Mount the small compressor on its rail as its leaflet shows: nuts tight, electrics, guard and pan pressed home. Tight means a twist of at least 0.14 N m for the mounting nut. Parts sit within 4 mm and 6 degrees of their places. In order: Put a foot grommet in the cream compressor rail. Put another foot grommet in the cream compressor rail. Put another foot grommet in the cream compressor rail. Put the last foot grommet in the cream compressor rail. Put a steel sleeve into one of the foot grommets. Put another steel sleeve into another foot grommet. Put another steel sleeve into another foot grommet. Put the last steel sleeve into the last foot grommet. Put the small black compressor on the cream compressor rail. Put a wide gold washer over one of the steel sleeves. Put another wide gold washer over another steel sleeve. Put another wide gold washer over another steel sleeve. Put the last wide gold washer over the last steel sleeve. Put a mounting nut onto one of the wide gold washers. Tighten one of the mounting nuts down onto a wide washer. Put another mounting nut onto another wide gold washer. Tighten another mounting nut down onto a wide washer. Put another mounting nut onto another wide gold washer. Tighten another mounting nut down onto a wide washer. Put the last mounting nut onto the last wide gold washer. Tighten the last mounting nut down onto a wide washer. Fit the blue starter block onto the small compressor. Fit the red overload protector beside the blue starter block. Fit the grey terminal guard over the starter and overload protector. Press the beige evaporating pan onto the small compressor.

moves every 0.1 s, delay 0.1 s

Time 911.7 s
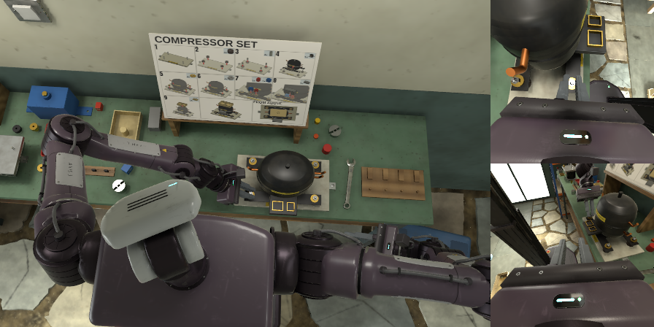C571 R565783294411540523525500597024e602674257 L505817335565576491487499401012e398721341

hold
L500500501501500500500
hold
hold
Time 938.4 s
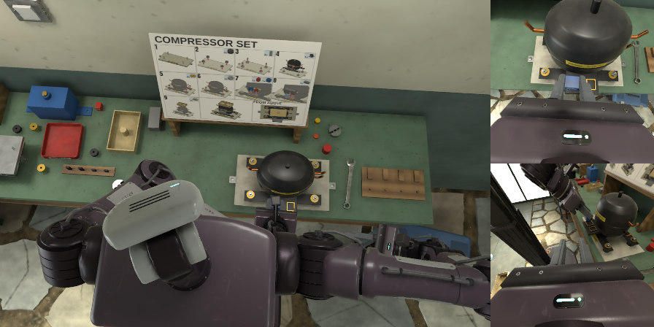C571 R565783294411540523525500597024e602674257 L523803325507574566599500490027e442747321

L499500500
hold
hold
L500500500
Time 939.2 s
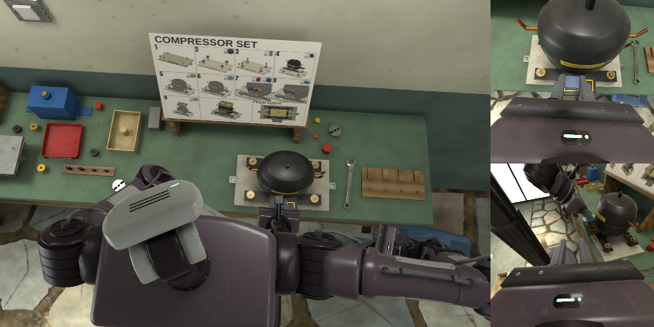C571 R565783294411540523525500597024e602674257 L524804326507575566600499490027e441748320

hold
L499500499
hold
hold
hold
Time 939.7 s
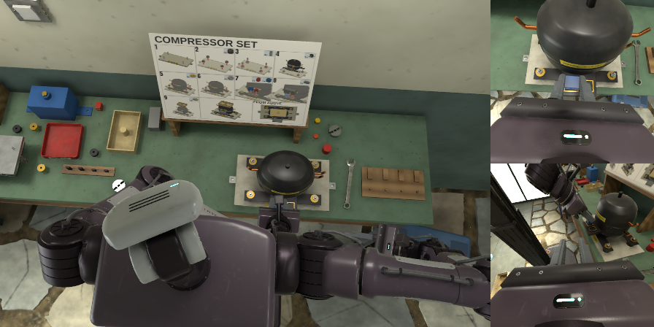C571 R565783294411540523525500597024e602674257 L524805326507575566600499490027e441749320

Le496501500
hold
Le493503501
hold
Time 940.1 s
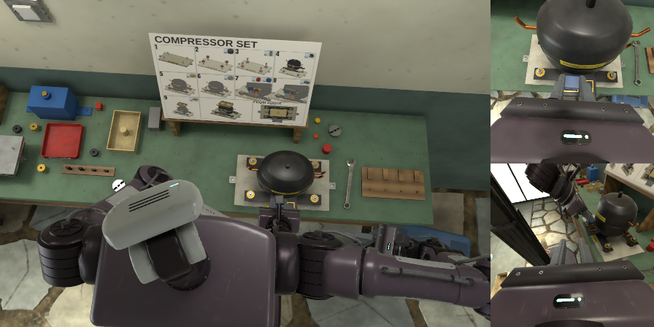C571 R565783294411540523525500597024e602674257 L524805326507574566600500490027e439749320

Le494502500
hold
Le496503499
L499500498500499500500
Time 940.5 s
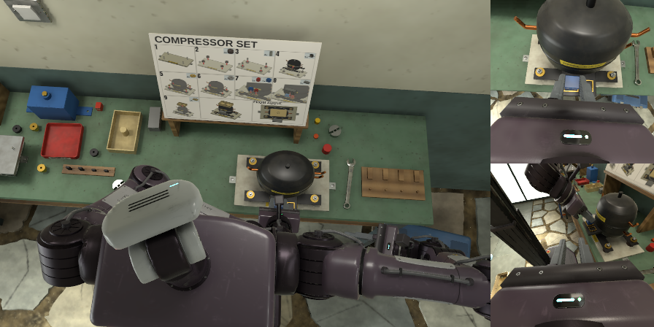C571 R565783294411540523525500597024e602674257 L524805326507574566600499490027e437750320

L499500498
L500500498
hold
hold
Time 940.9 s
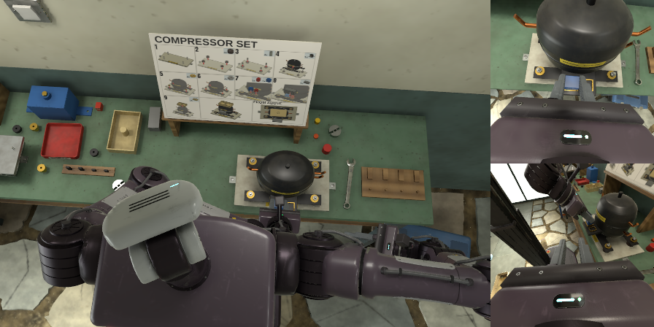C571 R565783294411540523525500597024e602674257 L524805326506575566600499491027e437750320

hold
L498500499500499500500
L498500499500498500500
L499500499
L499501499
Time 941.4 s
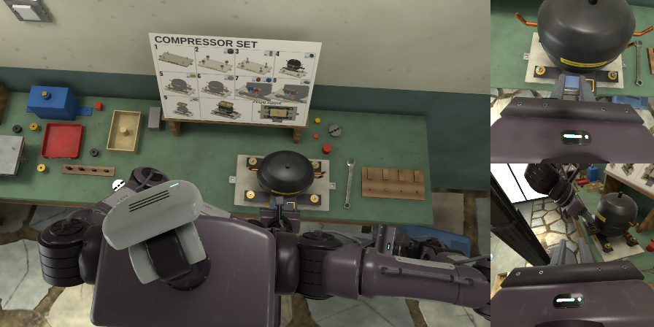C571 R565783294411540523525500597024e602674257 L524806326505575566600500493027e437750320

L499501499
L499501500
L500502500
hold
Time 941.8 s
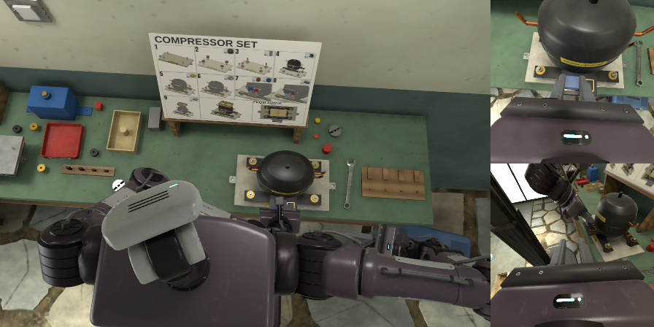C571 R565783294411540523525500597024e602674257 L524806326505575566600500493027e437750320

L499500499
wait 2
L500500499
L500501499
L500502499
L499503499
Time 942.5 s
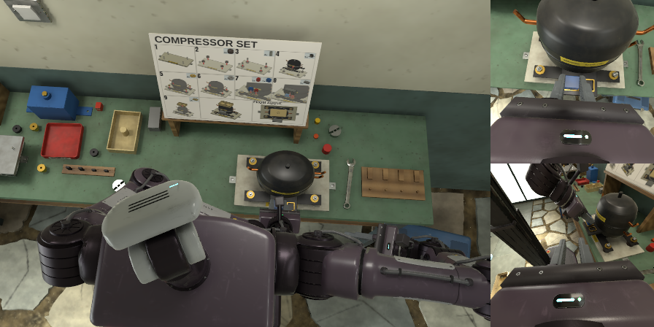C571 R565783294411540523525500597024e602674257 L524807326505574567600500493027e438751319

L500503499500500499500
hold
hold
L500504500
L500505500
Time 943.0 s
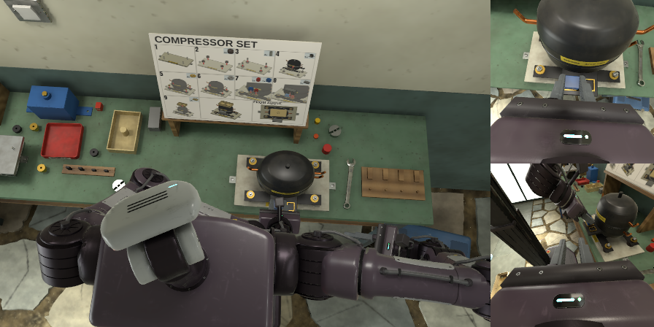C571 R565783294411540523525500597024e602674257 L524807326505574567600500493027e438751319

L500506499
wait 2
L500505499
L500504499
L500503499
L500501499
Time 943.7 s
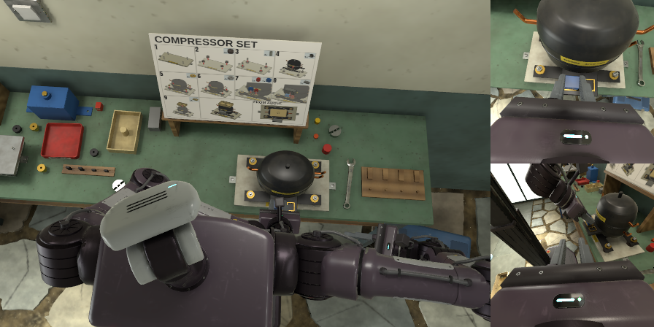C571 R565783294411540523525500597024e602674257 L524807326505574567600500493027e438751319

L500500499
L500499499
L500497499
L500496499
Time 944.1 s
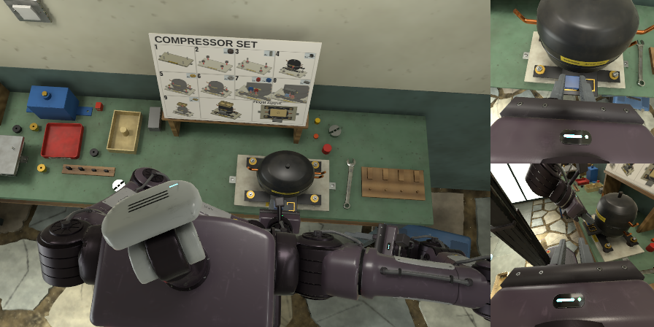C571 R565783294411540523525500597024e602674257 L524807326505574567600500493027e438751319

hold
hold
hold
hold
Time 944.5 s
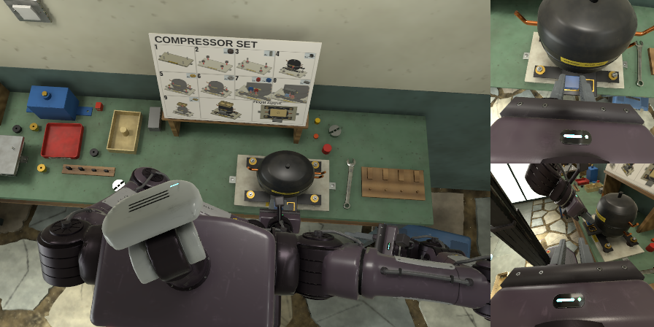C571 R565783294411540523525500597024e602674257 L524806326505574567600499493027e438750319

L500499499
L500498499
hold
L500497499
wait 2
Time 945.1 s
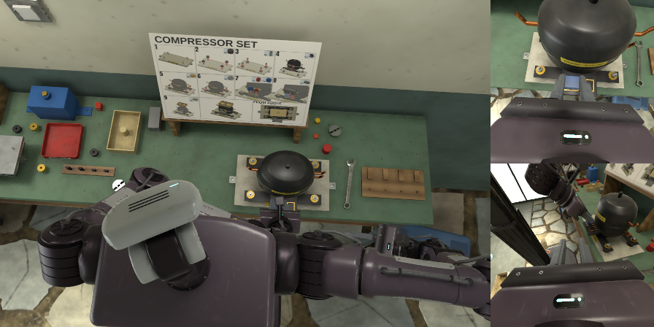C571 R565783294411540523525500597024e602674257 L524806326505574567600499493027e438750320

hold
hold
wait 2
L498500499
hold
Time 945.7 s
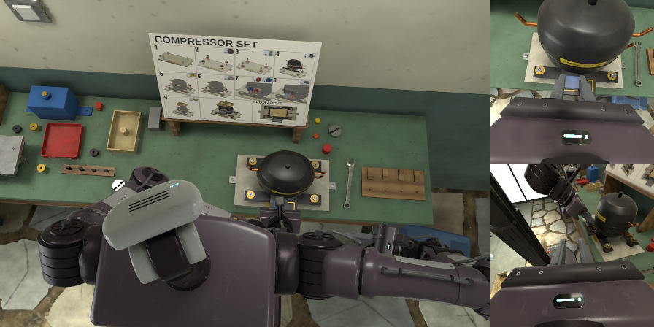C571 R565783294411540523525500597024e602674257 L524806326505574567600499493027e437750320

hold
hold
L499497499
L499495499
L498494500
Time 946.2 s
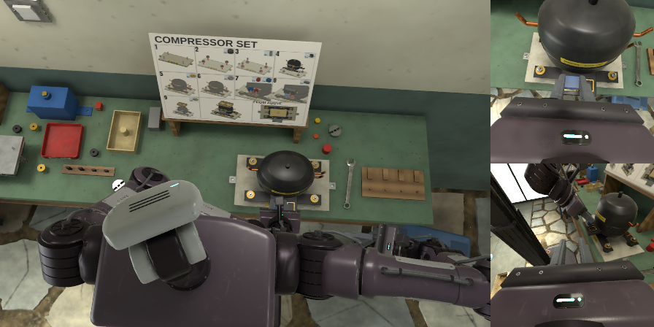C571 R565783294411540523525500597024e602674257 L524805326505574567600499493027e437750320

L498494500
hold
L499498499
L499500499
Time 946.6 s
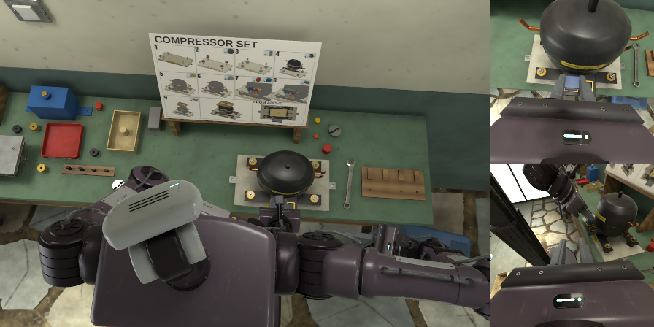C571 R565783294411540523525500597024e602674257 L523803326505574567600499493027e437750320

L499502499
L499504499
L499504499
L499503499
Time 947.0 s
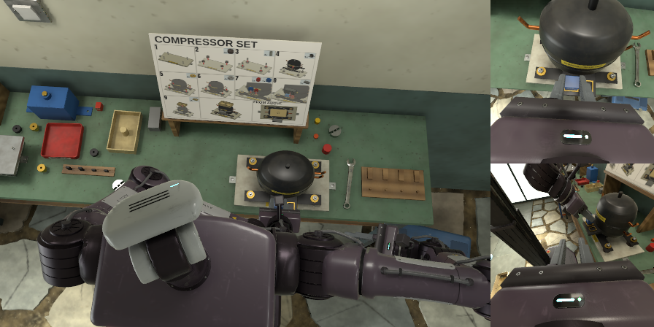C571 R565783294411540523525500597024e602674257 L523805326505574567600499493027e437750320

hold
hold
hold
L499500499
hold
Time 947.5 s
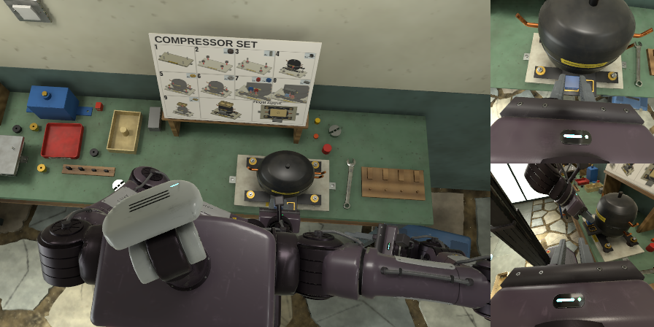C571 R565783294411540523525500597024e602674257 L524805326505574567600499493027e437750320

L499501499
hold
L498501499
hold
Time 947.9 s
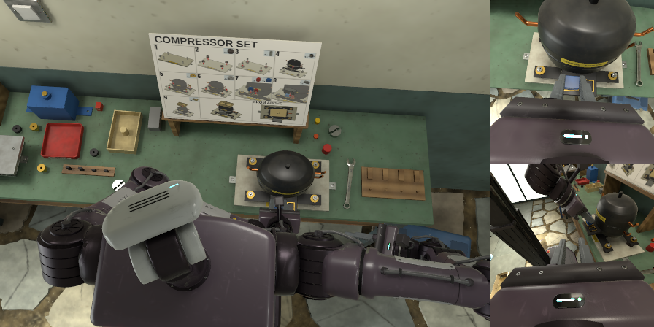C571 R565783294411540523525500597024e602674257 L524806326505574567600499493027e437750320

L499501500
hold
hold
hold
hold
